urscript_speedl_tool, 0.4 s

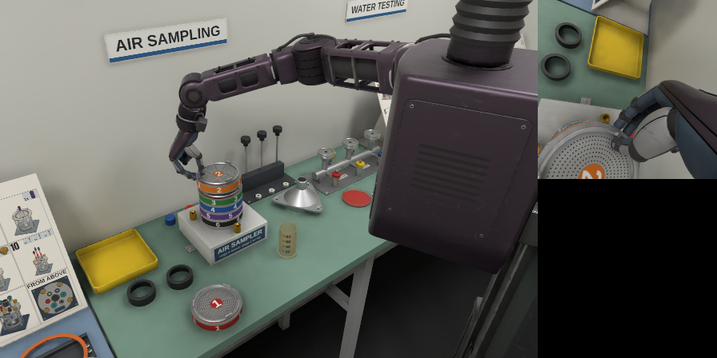R -167 513 817, 42 91 5, -90 42 -11, 7, tips 13 28 104, 20 47 105, 5 48 106, -9 35 47, -18 35 43. Base. Camera 1487, 1 54 84, 100 -1 0

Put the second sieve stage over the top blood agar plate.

speedl(in_tool([0.000, 0.011, 0.025, 0.00, 0.00, 0.00]), a=5)
rq_move(255)
set_thumb([0.002, 0.004, -0.001])
set_index([0.000, 0.000, 0.000])
set_middle([0.000, 0.000, 0.000])
set_ring([0.000, 0.000, 0.000])
set_little([0.000, 0.000, 0.000])
set_base([0.000, 0.000, 0.000])
